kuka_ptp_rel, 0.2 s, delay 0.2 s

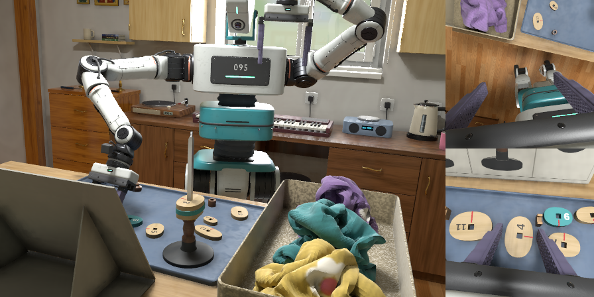R joints 90 53 -122 93 -135 52 -87, 587 -392 22, 51 -26 -82, -45 -89 0, 66. L joints 127 31 -70 105 -45 115 -90, 281 120 455, 0 0 -100, 0 -100 0, 128. Torso joints 402. Base. Camera 1606 -98 514, -97 3 -25, 2 100 4

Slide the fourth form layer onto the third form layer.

R: GRIP(42.7)
